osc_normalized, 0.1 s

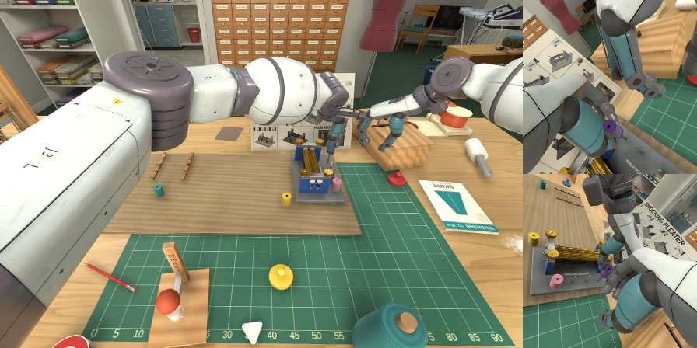R 818 -358 164, 1 0 -100, 64 76 1, 31, tips 21 32 153, 34 83 155, 9 84 154. L 889 -251 110, 0 0 -100, -87 50 0, 17, tips 21 -39 153, 34 -77 155, 9 -76 154. Base. Head 0 41. Camera 194 0 583, 75 0 -66, 0 -100 0

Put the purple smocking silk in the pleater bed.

[0.000, 0.000, 0.000, 0.000, 0.000, 0.000, 0.48, 0.000, 0.000, 0.000, 0.000, 0.000, 0.000, 0.000, 0.000, 0.000, 0.005, 0.003, -0.018, 0.000, 0.000, 0.000, 0.95, 0.000, 0.000, 0.000, 0.000, 0.000, 0.000, 0.000, 0.000, 0.000, 0.000, 0.000, 0.000, 0.000, 0.000]
